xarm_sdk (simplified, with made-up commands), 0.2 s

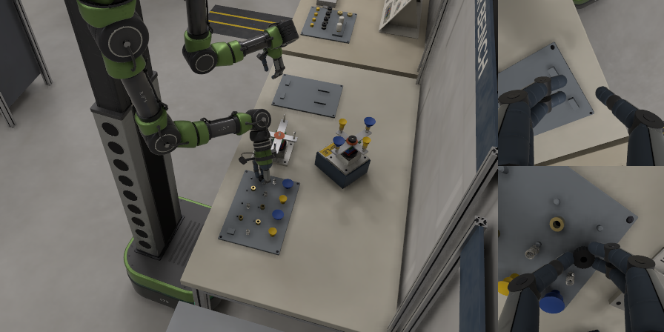R 379 13 32, 0 0 -100, -64 77 0, 18, tips 0 -17 145, 12 17 146, -12 20 147. L 246 489 120, 0 0 -100, -89 46 0, 36, tips 0 27 145, 12 -26 147, -12 -26 146. Base. Camera 709 -1020 1374, -22 61 -76, 94 35 1
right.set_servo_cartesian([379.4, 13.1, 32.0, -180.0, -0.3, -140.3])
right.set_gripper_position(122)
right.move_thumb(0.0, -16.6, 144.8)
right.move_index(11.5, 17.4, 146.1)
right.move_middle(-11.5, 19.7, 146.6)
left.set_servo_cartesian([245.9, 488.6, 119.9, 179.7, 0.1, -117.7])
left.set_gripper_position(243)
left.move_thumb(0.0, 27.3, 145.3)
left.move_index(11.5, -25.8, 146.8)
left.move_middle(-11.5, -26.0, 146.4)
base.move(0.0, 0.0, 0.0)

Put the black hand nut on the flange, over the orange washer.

right.set_servo_cartesian([379.1, 14.7, 67.1, -180.0, -0.3, -132.2])
right.set_gripper_position(21)
right.move_thumb(0.0, -3.6, 139.8)
right.move_index(11.5, 6.8, 142.6)
right.move_middle(-11.5, 7.0, 142.6)
left.set_servo_cartesian([245.7, 488.5, 120.1, 179.7, 0.1, -117.7])
left.set_gripper_position(241)
left.move_thumb(0.0, 27.2, 145.3)
left.move_index(11.5, -25.9, 146.7)
left.move_middle(-11.5, -26.1, 146.4)
base.move(0.1, -0.1, 0.0)
